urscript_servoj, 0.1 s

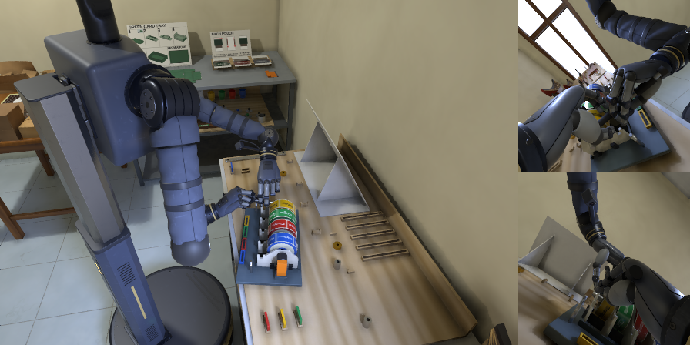R joints -17 25 -56 89 -104 -92 120, 327 -209 107, 81 -40 -43, 39 -16 90, 0, tips 16 53 119, 22 44 123, 6 49 124, -10 43 55, -22 42 51. L joints 50 -15 -83 42 110 -67 -96, 341 -239 119, -23 -25 -94, 66 67 -34, 35, tips 15 -22 124, 24 -71 125, 6 -72 125, -10 -40 66, -21 -39 60. Torso joints 847. Base. Camera -236 -831 891, 54 57 -62, 73 -69 -1
servoj([-0.2961, 0.4400, -0.9731, 1.5598, -1.8078, -1.5987, 2.0883]) # right
rq_move(255) # right
set_thumb([0.016, 0.053, 0.119]) # right
set_index([0.022, 0.044, 0.123]) # right
set_middle([0.006, 0.049, 0.124]) # right
set_ring([-0.010, 0.043, 0.055]) # right
set_little([-0.022, 0.042, 0.051]) # right
servoj([0.8661, -0.2700, -1.4424, 0.7374, 1.9231, -1.1746, -1.6705]) # left
rq_move(163) # left
set_thumb([0.015, -0.022, 0.124]) # left
set_index([0.024, -0.071, 0.125]) # left
set_middle([0.006, -0.072, 0.125]) # left
set_ring([-0.010, -0.040, 0.066]) # left
set_little([-0.021, -0.039, 0.060]) # left
set_torso([0.847])
set_base([0.000, 0.000, 0.0000])

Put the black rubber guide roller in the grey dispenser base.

servoj([-0.2957, 0.4220, -0.9643, 1.5501, -1.7953, -1.6084, 2.0815]) # right
set_thumb([0.015, 0.053, 0.119]) # right
set_index([0.021, 0.042, 0.122]) # right
set_middle([0.005, 0.039, 0.119]) # right
set_ring([-0.011, 0.042, 0.056]) # right
set_little([-0.021, 0.042, 0.051]) # right
servoj([0.8753, -0.2734, -1.4761, 0.7219, 1.9630, -1.1616, -1.6883]) # left
rq_move(162) # left
set_little([-0.021, -0.039, 0.059]) # left
set_torso([0.849])
